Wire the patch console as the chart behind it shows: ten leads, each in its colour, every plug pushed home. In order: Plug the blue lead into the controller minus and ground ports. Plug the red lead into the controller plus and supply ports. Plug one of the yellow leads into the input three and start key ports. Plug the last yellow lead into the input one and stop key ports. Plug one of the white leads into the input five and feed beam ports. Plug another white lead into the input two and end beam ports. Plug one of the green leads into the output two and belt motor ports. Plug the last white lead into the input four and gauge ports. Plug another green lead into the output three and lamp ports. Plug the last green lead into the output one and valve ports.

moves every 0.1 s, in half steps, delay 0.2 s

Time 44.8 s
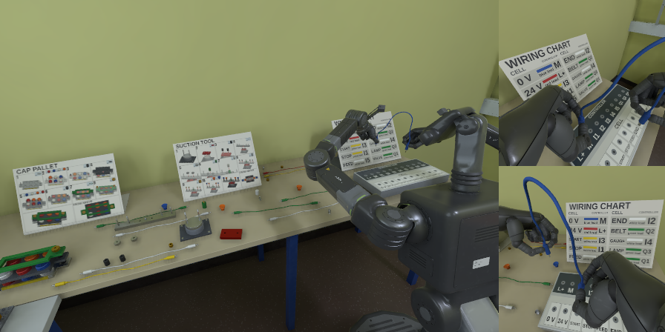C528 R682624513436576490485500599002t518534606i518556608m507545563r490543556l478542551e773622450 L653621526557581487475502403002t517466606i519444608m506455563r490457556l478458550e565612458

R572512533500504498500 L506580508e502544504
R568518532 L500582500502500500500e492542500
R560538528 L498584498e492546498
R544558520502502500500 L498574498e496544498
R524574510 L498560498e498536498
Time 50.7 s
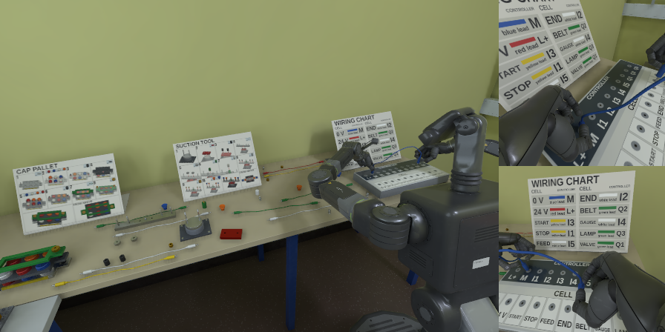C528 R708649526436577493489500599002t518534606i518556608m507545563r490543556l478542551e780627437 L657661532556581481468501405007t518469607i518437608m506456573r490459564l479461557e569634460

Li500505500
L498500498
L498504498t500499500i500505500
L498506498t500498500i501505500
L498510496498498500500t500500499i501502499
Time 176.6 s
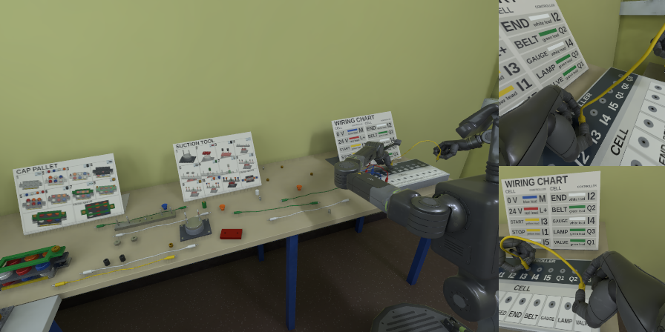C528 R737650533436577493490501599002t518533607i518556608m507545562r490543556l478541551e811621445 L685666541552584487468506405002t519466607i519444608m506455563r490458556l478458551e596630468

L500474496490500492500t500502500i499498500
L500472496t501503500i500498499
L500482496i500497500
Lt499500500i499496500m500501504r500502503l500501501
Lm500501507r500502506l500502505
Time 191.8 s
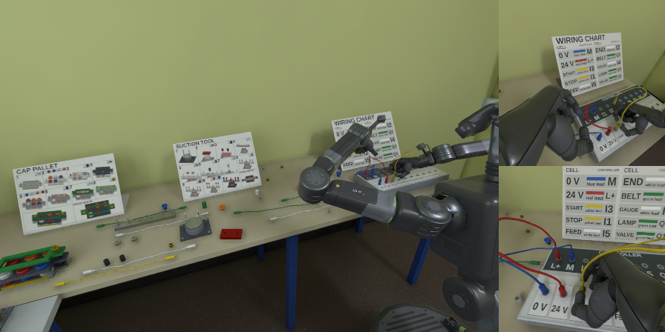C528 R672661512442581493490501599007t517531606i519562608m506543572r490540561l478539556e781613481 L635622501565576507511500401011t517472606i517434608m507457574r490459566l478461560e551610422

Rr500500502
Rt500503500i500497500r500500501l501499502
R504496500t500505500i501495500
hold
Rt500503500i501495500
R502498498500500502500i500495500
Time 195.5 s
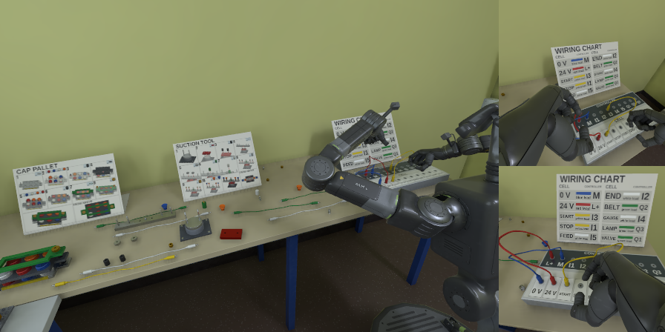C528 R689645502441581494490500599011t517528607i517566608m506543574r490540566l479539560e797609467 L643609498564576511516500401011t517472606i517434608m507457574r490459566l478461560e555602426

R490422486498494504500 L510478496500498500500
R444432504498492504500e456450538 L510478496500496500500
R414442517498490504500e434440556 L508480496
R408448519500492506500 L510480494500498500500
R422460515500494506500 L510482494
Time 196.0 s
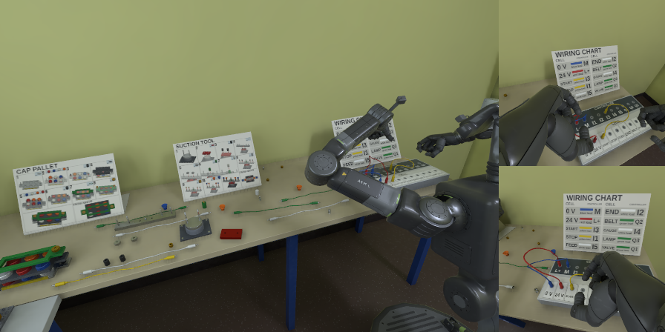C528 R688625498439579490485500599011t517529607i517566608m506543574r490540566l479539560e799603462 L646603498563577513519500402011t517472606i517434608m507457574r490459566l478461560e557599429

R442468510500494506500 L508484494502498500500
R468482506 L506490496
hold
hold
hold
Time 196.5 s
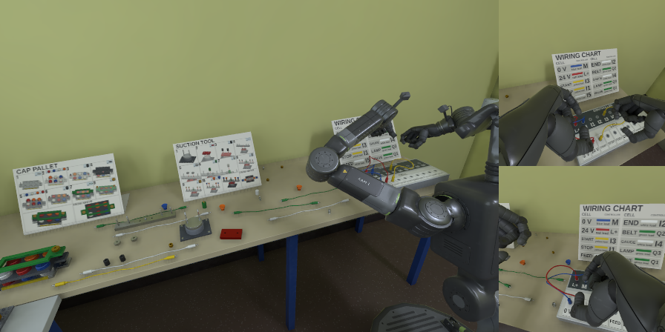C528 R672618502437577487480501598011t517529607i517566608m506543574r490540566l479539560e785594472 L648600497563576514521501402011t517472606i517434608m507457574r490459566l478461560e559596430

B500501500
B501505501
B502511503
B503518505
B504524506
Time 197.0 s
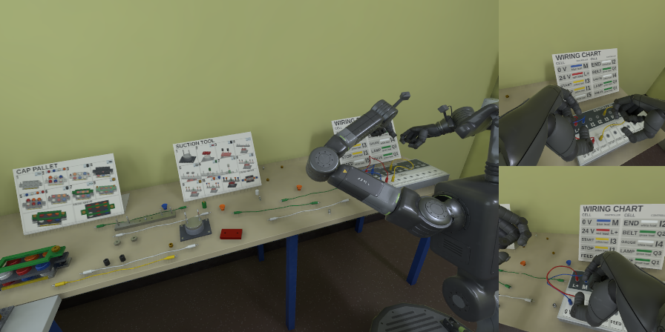C528 R671617502437576487480500598011t517529607i517566608m506543574r490540566l479539560e784594473 L647600497563576514521501402011t517472606i517434608m507457574r490459566l478461560e558596430

R494498496 L494498496 B506529508
B507535509
B507540511
B507545512
B508550513
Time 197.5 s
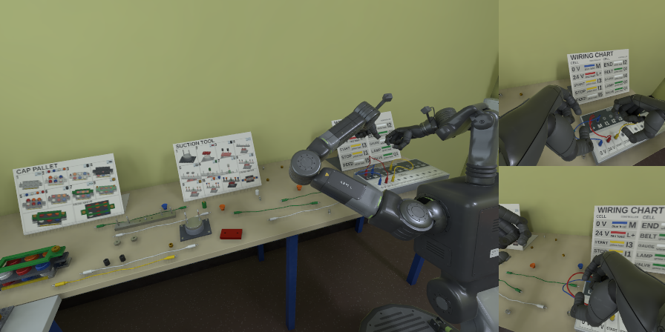C528 R653618501437576485477500597011t517529607i517566608m506543574r490540566l479539560e768594475 L628600496563576516523501403011t517472606i517434608m507457574r490459566l478461560e544596426

B509554514
B510557516
B511562517
B511565517
B511568518
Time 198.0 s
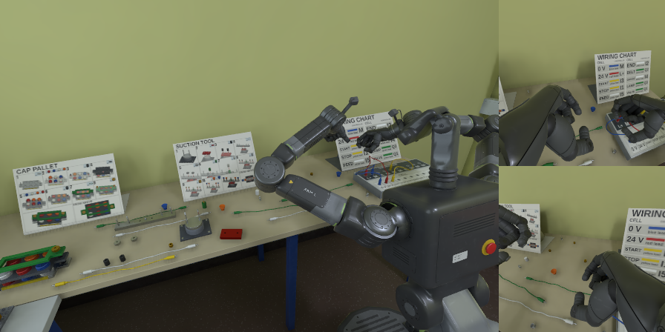C528 R618618498438576482472500596011t517529607i517566608m506543574r490540566l479539560e736594477 L594600491562576519529501404011t517472606i517434608m507457574r490459566l478461560e514596418

B512569519
B512572519
B512572519
B512573519
B513574520
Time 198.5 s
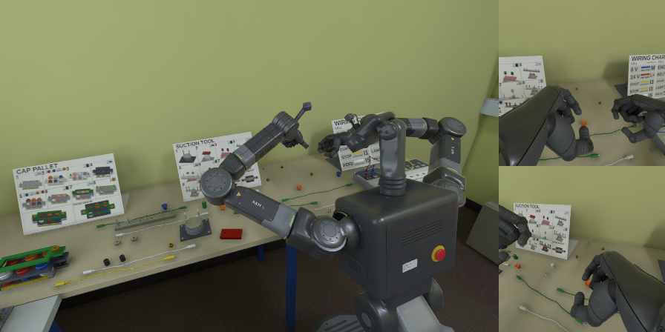C528 R573618491439576478466500594011t517529607i517566608m506543574r490540566l479539560e693594479 L549600482560576523535501406011t517472606i517434608m507457574r490459566l478461560e476596404

B512572519
B512573519
B512571519
B512570519
B511567518
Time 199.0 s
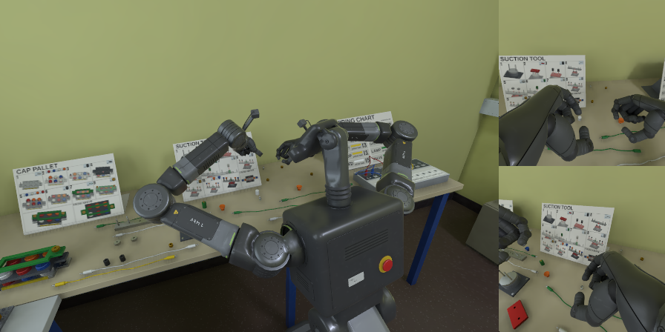C528 R526618480441576473459500591011t517529607i517566608m506543574r490540566l479539560e647594477 L503600470558576528542501409011t517472606i517434608m507457574r490459566l478461560e436596387

B511564517
B510562516
B510557515
B509554514
B509549513
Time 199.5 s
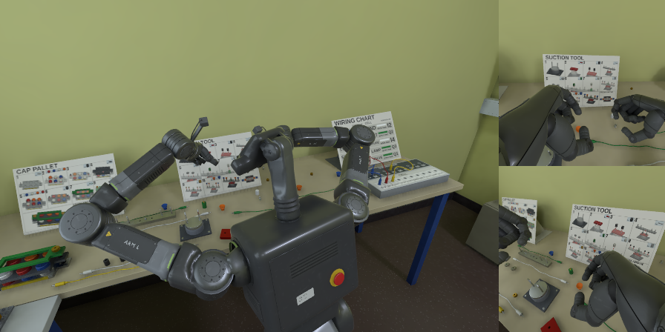C528 R485618468443576470453500588011t517529607i517566608m506543574r490540566l479539560e606594472 L463600456557576531547501412011t517472606i517434608m507457574r490459566l478461560e400596369

B508545512
B507539511
B506534509
B505529508
B504523506
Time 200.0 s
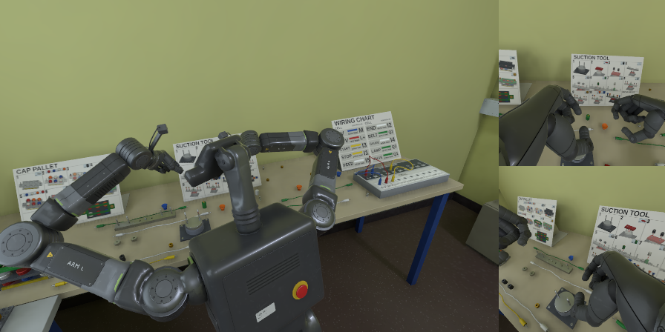C528 R456618458445577467449500586011t517529607i517566608m506543574r490540566l479539560e575594467 L435600445555576534551501414011t517472606i517434608m507457574r490459566l478461560e375596354

B503517505
B502511503
hold
hold
hold
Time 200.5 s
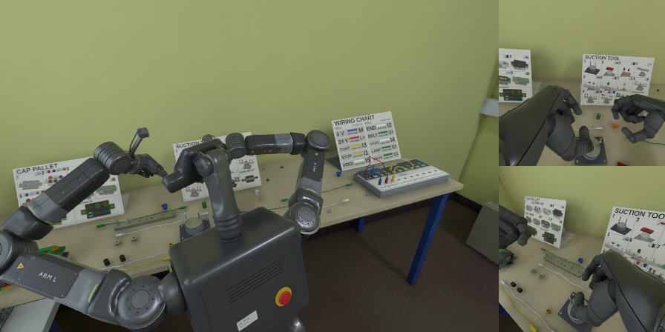C528 R445618453445577466448500585011t517529607i517566608m506543574r490540566l479539560e562595465 L424600440555576535553501415011t517472606i517434608m507457574r490459566l478461560e365596347

hold
hold
R506496500t500497500i500502500 L480510486498502504500t500503500i500497500
R516494502t500495500i500504500 L460524476496504510500t499505500i499495500
R524492502 L442536466494506514500
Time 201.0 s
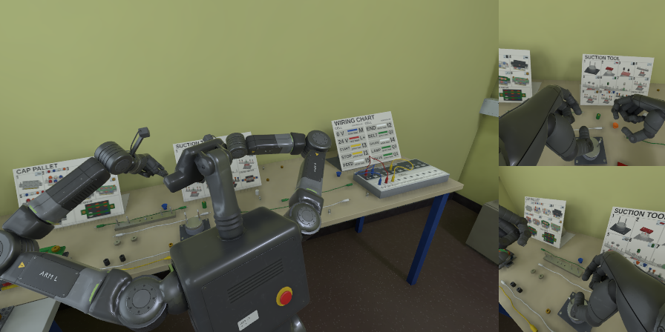C528 R446618454445576466448500585011t517528607i517566608m506543574r490540566l479539560e562594465 L424600440554576535553501415011t517472606i517434608m507457574r490459566l478461560e364596347

R530490502 L430544458492508516500
R532490504 L424550457492508518500t500501500
R530492504 L424550457492508518500
R530492506 L424548457492508518500e500532440
R530490506 L424548457492508518500e500526440
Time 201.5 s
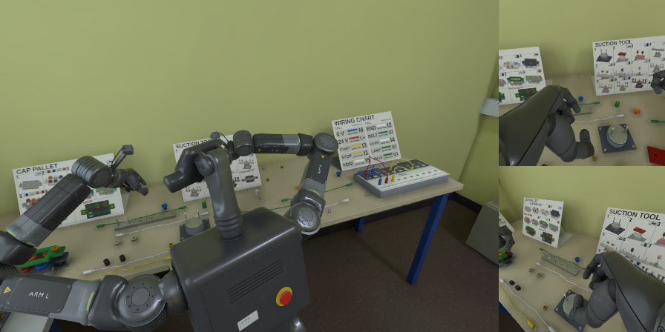C528 R453616455445576466448500585018t517524607i517570608m506544574r490540566l479539560e568597463 L406612431545585527547503412018t517477606i517429608m507457574r490459566l478461560e361605335

R532490504 L424550457490508518500
R532490504 L424550457490508518500
R532492506 L424550457492508520500
R530492506 L424550457492508520500
R530490506 L424550457492508518500
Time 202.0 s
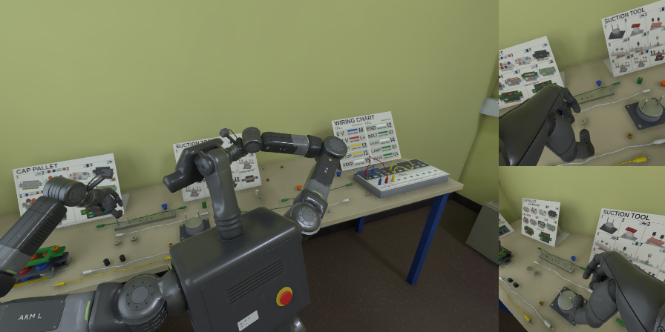C528 R460614456445576466448500585018t517524607i517570608m506544574r490540566l479539560e575600460 L385626420532593518540503408019t517477606i517429608m507457574r490459566l478461560e361613320

R532490506 L426548457492508518500
R532490506 L424548457492508518500
R532490504 L424550457490508520500
R530490506 L426550459490508520500
R532492506 L426550459492508518500
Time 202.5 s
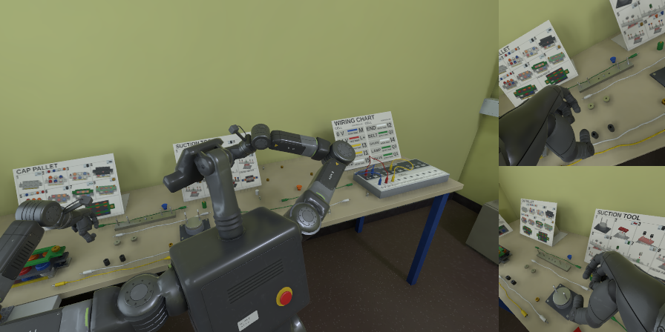C528 R468612458445576466448500585018t517524607i517570608m506544574r490540566l479539560e582603457 L364640408517598509532503405019t517477606i517429608m507457574r490459566l478461560e363619308

R532492506 L424550457494506516500
R530490504 L428550459494506514500
R530490506 L436548462494504512500
R532490506 L444544466496502508500
R532490506 L448542468
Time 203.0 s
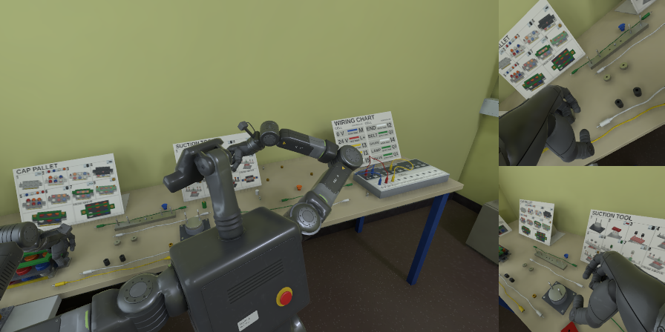C528 R477610460445576466448500585018t517524607i517570608m506544574r490540566l479539560e588607453 L341655396502600501526501403019t517477606i517429608m507457574r490459566l478461560e366623299

R532492506 L450542470
R526492504 L458536474
R520494502 L468526482
R512496502 L482514490
hold
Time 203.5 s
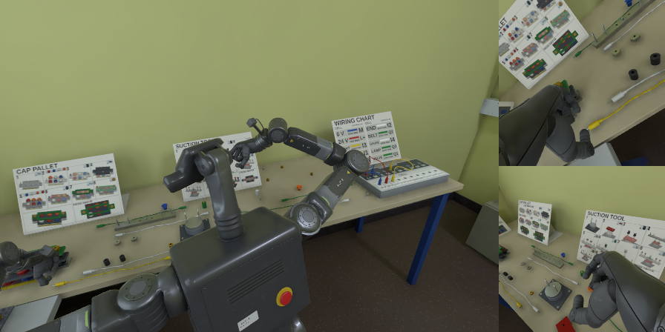C528 R483608461445576466448500585018t517524607i517570608m506544574r490540566l479539560e592610450 L330665390501600500525500403019t517477606i517429608m507457574r490459566l478461560e367624297

R502498500 L502498498
hold
hold
hold
L502496500
L504496502
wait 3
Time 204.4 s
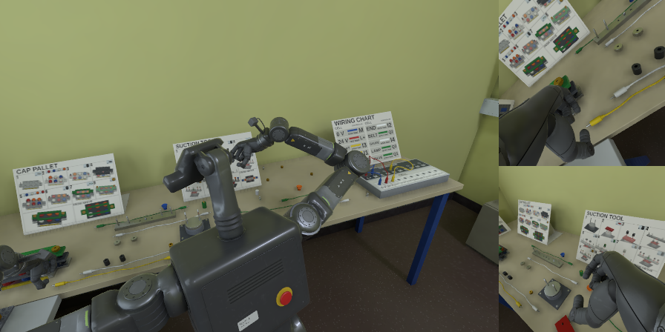C528 R484608461445576466448500585018t517524607i517570608m506544574r490540566l479539560e593610450 L328667389501600500526500403019t517477606i517429608m507457574r490459566l478461560e368624297

L504514504t501495500i501505500
L504532510
L504546512
L504546512t500501500i500501499
L504540506t500498499i500504498m500500498r500500499l501499498
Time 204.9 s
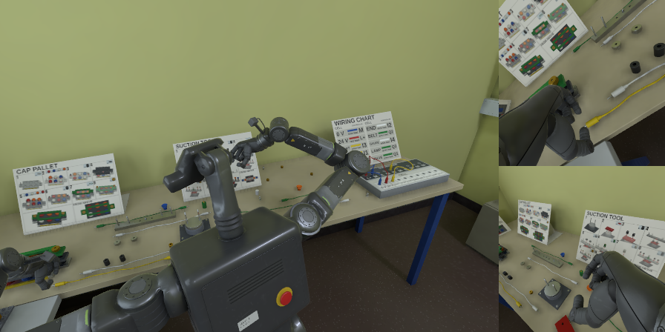C528 R484608461445576466448500585018t517524607i517570608m506544574r490540566l479539560e593610450 L329671391501600500526500403012t517473606i518434608m507457574r490459566l478461560e367624297

L504530502t500499500i500501500m499500500r500501500l501500500
L502520500t500498499i501503499l500500499
L502514500t500500501i500498501m500500501r500500501l500500501
L500508498
L502504498
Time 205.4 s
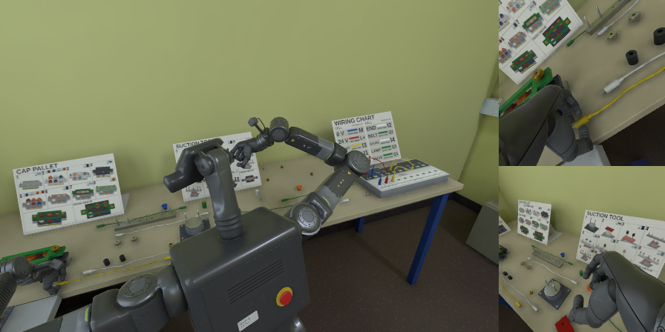C528 R484608461445576466448500585018t517524607i517570608m506544574r490540566l479539560e593610450 L329681392501600500526500403009t517471606i518436607m506457574r490460566l479461559e367625299

L502502498t500501500
Li499499501
hold
Lt500501501
Lt500498501i500502501
L500500498t500496501i500504501
hold
L502500498t500496500i500505500
L502500498i500505500
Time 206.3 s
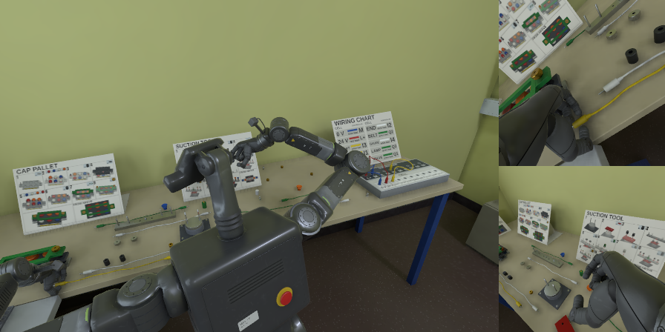C528 R484608461445576466448500585018t517524607i517570608m506544574r490540566l479539560e593610450 L329681392500600501526501403008t517470607i518436608m506457574r490460566l479461560e367625299

R502498498 Lt500498500
Lt500498500i500505500
Lt500501499i500501499
Lt501499498i501502498m500500499r500500498l500500499
Lt501497498i501503498m500500497r500500497l501500497
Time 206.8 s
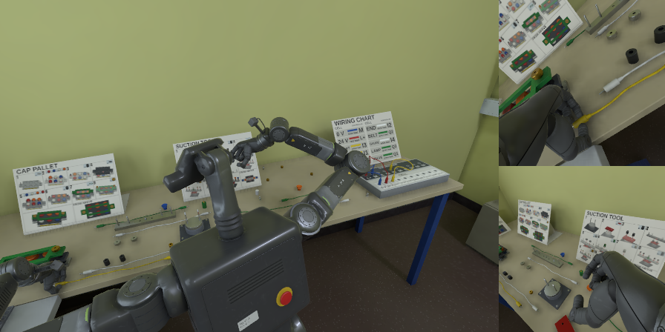C528 R484608461445576466448500585018t517524607i517570608m506544574r490540566l479539560e593610450 L329681392500600501526501403002t517466607i518442608m506457574r490460566l479461560e367625299

hold
Lt500496499i500504500m500500497r500500497
Li500504499m500500497r500500497l500500498
L502498498m500500497l500500498
R496500500 L502492498t501495498i501504498m500500497r500500497l500500498
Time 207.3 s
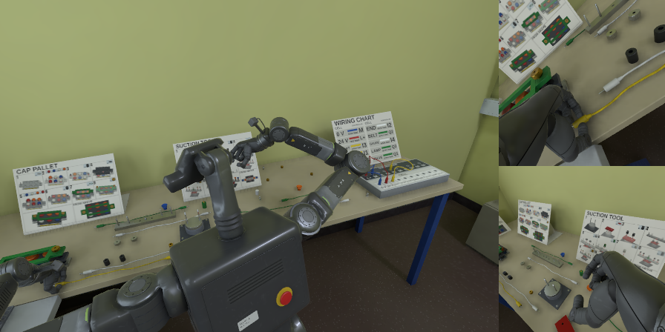C528 R484608461445576466448500585018t517524607i517570608m506544574r490540566l479539560e593610450 L329681392501600501526500403001t518466606i519443607m506457571r490460563l479461557e367625299

R492500502 L502486498m500500497l500499498
R486500504 L500476500m500500497r500499497l500499498
R484502506 L500468500
R484502506 L500452504504502498500m500499498r500499498l500499498
R484502506 L502436506508502496500
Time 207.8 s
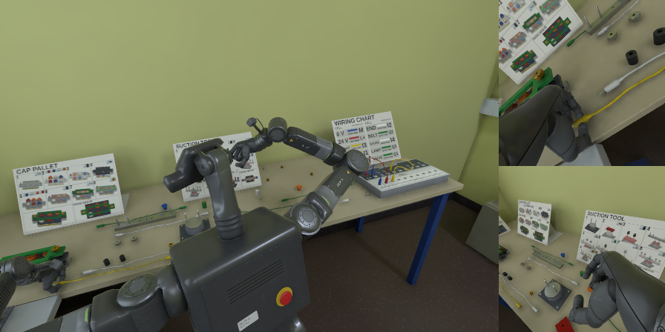C528 R482608462445576466448500585018t517524607i517570608m506544574r490540566l479539560e591609452 L329678392501600500526500403001t518466606i519443607m507457565r490459559l479460553e367625298

R484502506 L500414510514502494500
R484502506 L500398512518504492500t500496498m500499498r500499499l500499499
R484502504 L500390514520504490500
R484504506 L500388516520504488500
R484504506 L500390516518504488500r499499499
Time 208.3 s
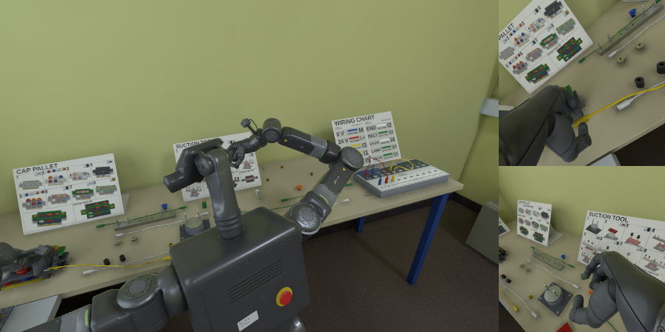C528 R477609464445576466448500585018t517524607i517570608m506544574r490540566l479539560e588608454 L329661395505599510524508403001t518466606i519443607m507456564r490459557l478459552e367624298

R482504506 L500388516518504488500
R484504506 L500390514520504490500
R486506504 L500390514520504490500e488480526
R486506504 L502390516520504490500
R484506504 L502388516520502490500
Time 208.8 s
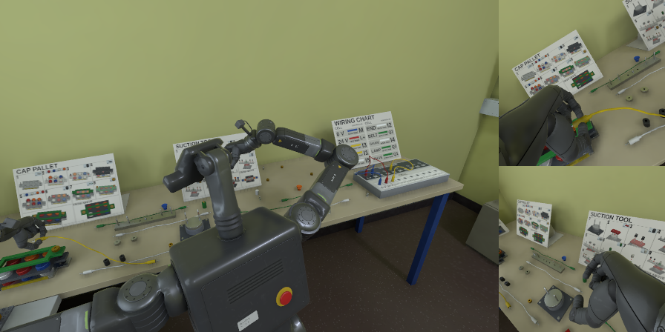C528 R472611466445576466448501585018t517524607i517570608m506544574r490540566l479539560e584607456 L329632399516595526522522405001t518466606i519443607m507455562r490457556l478458551e364622305

R484506506 L508394520518502488500
R484506506 L518396524514502488500
R486506506 L534402528512500488500
R486506506 L546406532508498488500
R486506504 L560414538504496486500e500466534
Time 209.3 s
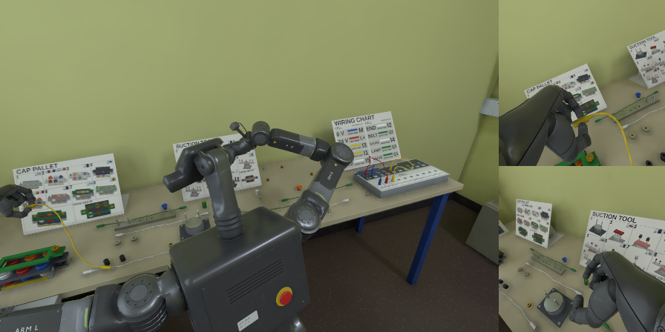C528 R467613467445576466448501585018t517524607i517570608m506544574r490540566l479539560e580605459 L331601406528587541523536410001t517466606i519443607m507455562r490457556l478458551e361614317

R486506504 L570426542500496486500e502464530
R486506506 L582438545498494488500e502468528
R484508506 L588448547494494488500e502470534
R484504506 L590452547494494488500e504466534
R484504504 L592452545494494488500
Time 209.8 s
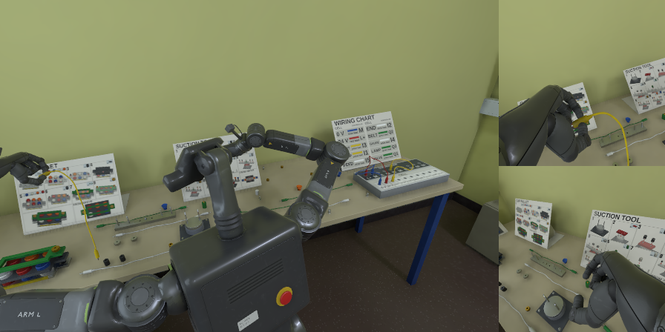C528 R463615469445576466448501585018t517524607i517570608m506544574r490540566l479539560e578605461 L347583415535583544530534411001t517466606i519443607m507455562r490457556l478458551e361607324

R486506504e486490504 L590456543492492488500
R484506504e488490504 L592454545492492488500
R486506506 L590456545492494488500
R484508506 L590456547492494486500
R484506506 L590454547492494486500
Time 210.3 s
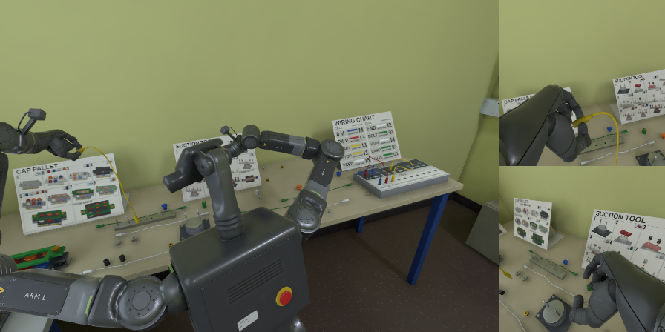C528 R458617471445576466448500585018t517524607i517570608m506544574r490540566l479539560e574603462 L371571427542581541539524411001t517466606i519443607m507455562r490457556l478458551e363597334

R484506504 L590456545492494488500
R484506504 L592456543492492488500e538442554
R484506504 L592454545492492488500e544444554
R488504504 L590454543492494488500e550444556
R488504500 L588456543492494488500
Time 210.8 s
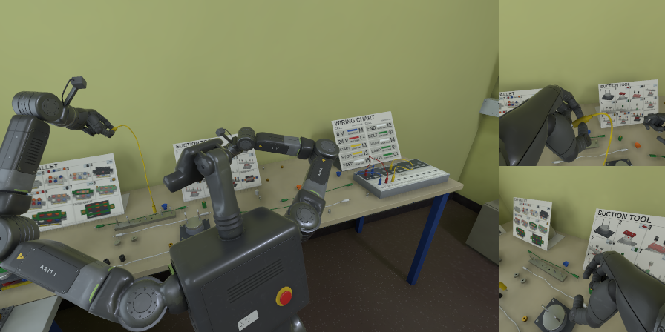C528 R454619473445576466448500585018t517524607i517570608m506544574r490540566l479539560e570603464 L395560440549579537546512412001t517466606i519443607m507455562r490457556l478458551e371583349

R482504492502500498500 L576462537494494490500
R472506482504500496500 L558472528496496492500
R460510472504502494500 L532484514498498494500
R450514466504500492500
R446514464506500492500
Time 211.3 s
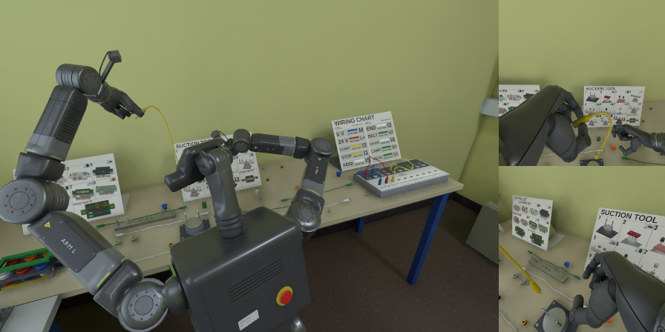C528 R449621472446577467448500585018t517524607i517570608m506544574r490540566l479539560e565602466 L416550450554577534551501414001t517466606i519443607m507455562r490457556l478458551e384571361

R448514466506500492500
R458512470504500494500
R468508476504500496500e458480500
R482502486e478484498
Re490492498
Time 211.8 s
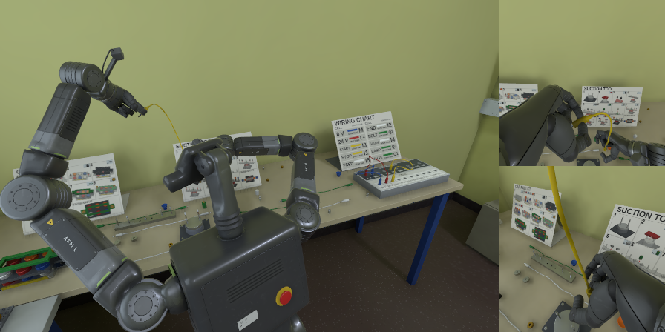C528 R436626465452582470448501585018t517524607i517570608m506544574r490540566l479539560e551597469 L417549451555576534552500414001t517466606i519443607m507455562r490457556l478458551e385571362

hold
hold
hold
hold
hold
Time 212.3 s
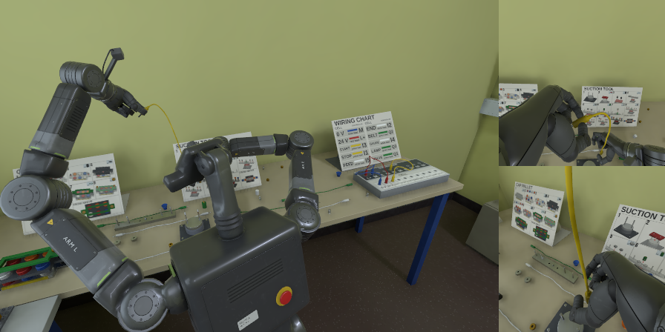C528 R434626463452583471448500585018t517524607i517570608m506544574r490540566l479539560e548595469 L417549451555576534552500414001t517466606i519443607m507455562r490457556l478458551e385571362

L500498496
hold
hold
Lt502496498
hold
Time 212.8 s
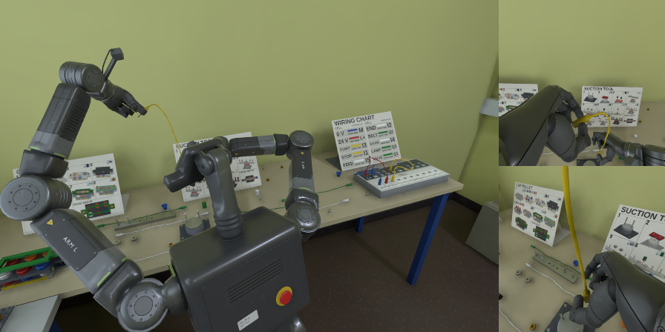C528 R434626463452583471448500585018t517524607i517570608m506544574r490540566l479539560e548595469 L417549451555576534552501414001t517466606i519443607m507455562r490457556l478458551e385571362

hold
hold
hold
hold
hold
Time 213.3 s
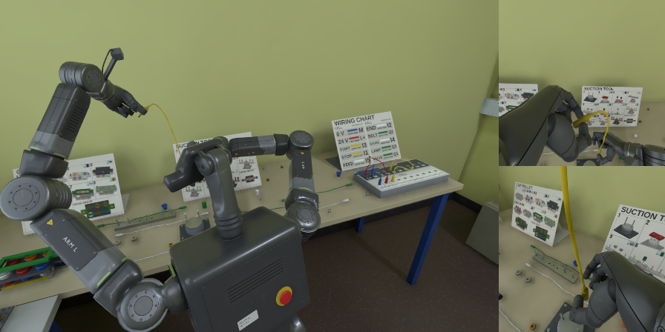C528 R434626463452583471448500585018t517524607i517570608m506544574r490540566l479539560e548595469 L417549451555576534552500414001t519466606i519443607m507455562r490457556l478458551e385571362

hold
hold
hold
hold
hold
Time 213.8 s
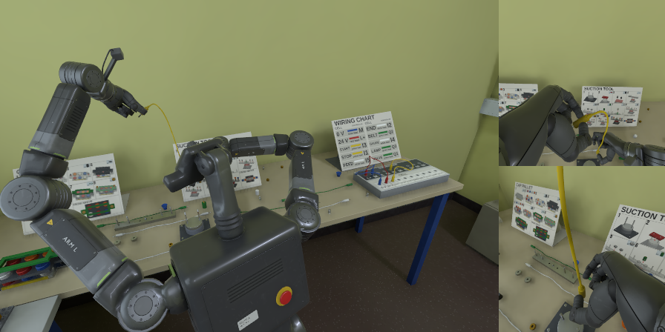C528 R434626463452583471448500585018t517524607i517570608m506544574r490540566l479539560e548595469 L417549451555576534552500414001t519466606i519443607m507455562r490457556l478458551e385571362

hold
hold
hold
hold
hold
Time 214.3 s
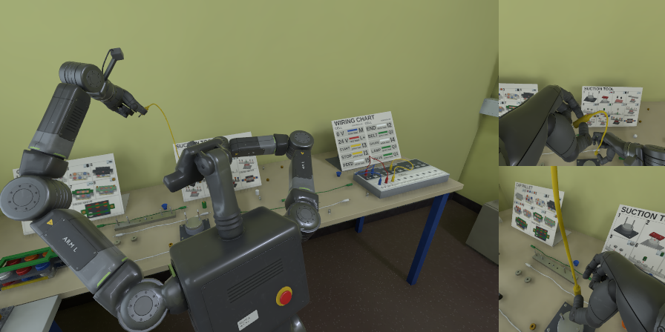C528 R434626463452583471448500585018t517524607i517570608m506544574r490540566l479539560e548595469 L417549451555576534552500414001t519466606i519443607m507455562r490457556l478458551e385571362

hold
hold
hold
hold
hold
